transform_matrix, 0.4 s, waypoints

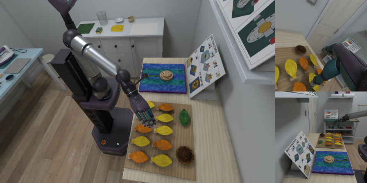R 437 -259 229, 24 -21 -95, 58 -75 31, 96, tips 15 -12 123, 21 106 124, 4 106 125, -13 107 122, -28 104 102. Base. Camera 514 -606 883, -18 60 -78, 98 16 -11
matrix: 0.776 0.583 0.239 0.437 0.628 -0.750 -0.208 -0.259 0.058 0.312 -0.948 0.229; gripper: 0.096; thumb: 0.015 -0.012 0.123; index: 0.021 0.106 0.124; middle: 0.004 0.106 0.125; ring: -0.013 0.107 0.122; little: -0.028 0.104 0.102
base: 0.000 0.000 0.000

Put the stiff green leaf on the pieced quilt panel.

matrix: 0.802 0.598 0.002 0.436 0.598 -0.802 -0.002 -0.172 0.000 0.003 -1.000 0.223
